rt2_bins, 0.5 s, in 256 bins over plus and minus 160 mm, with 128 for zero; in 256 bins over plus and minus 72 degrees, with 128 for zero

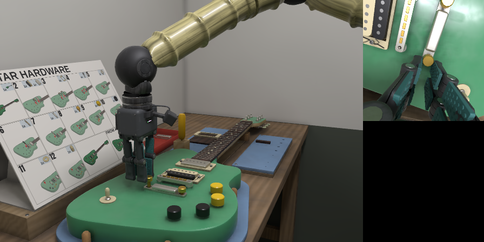R 799 -94 82, 0 0 -100, 11 99 0, 16. Base. Camera 469 568 379, 32 -92 -24, -94 -33 0

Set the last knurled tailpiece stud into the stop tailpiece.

0 129 128 126 128 128 128 230 128 128 128
